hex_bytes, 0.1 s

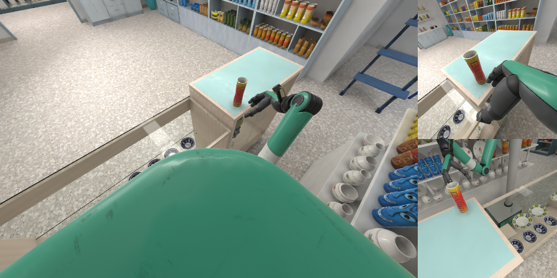R 210 514 509, -64 75 15, 38 13 92, 88, tips 22 4 154, 30 113 155, 6 112 155. Camera 1135, 0 85 53, 100 0 0

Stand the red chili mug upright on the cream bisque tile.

8838C874E80983579F428800800800800800800800800800
